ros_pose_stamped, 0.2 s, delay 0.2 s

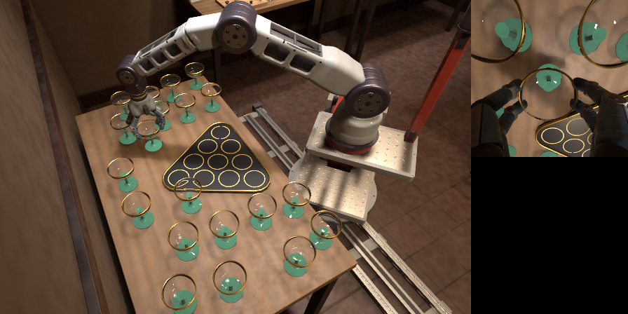R 493 -700 95, 0 0 -100, -84 55 0, 73, tips 18 -47 147, 18 42 147, -18 41 147, -18 -45 147. Base. Camera 1179 -32 927, -61 -28 -75, -39 92 -2
pose: {position: {x: 0.4930, y: -0.7004, z: 0.0948}, orientation: {x: 0.475, y: -0.880, z: 0.000, w: 0.001}}
gripper: {position: 0.0728}
thumb: {thumb_x: 0.0184, thumb_y: -0.0467, thumb_z: 0.1470}
index: {index_x: 0.0184, index_y: 0.0421, index_z: 0.1466}
middle: {middle_x: -0.0184, middle_y: 0.0410, middle_z: 0.1466}
ring: {ring_x: -0.0184, ring_y: -0.0455, ring_z: 0.1466}
base: {forward: 0.0000, left: 0.0000, turn_left: 0.000}

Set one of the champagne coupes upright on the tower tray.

pose: {position: {x: 0.4929, y: -0.7002, z: 0.1170}, orientation: {x: 0.475, y: -0.880, z: 0.000, w: 0.001}}
gripper: {position: 0.0583}
thumb: {thumb_x: 0.0184, thumb_y: -0.0448, thumb_z: 0.1470}
index: {index_x: 0.0184, index_y: 0.0331, index_z: 0.1457}
middle: {middle_x: -0.0184, middle_y: 0.0331, middle_z: 0.1458}
ring: {ring_x: -0.0184, ring_y: -0.0320, ring_z: 0.1456}
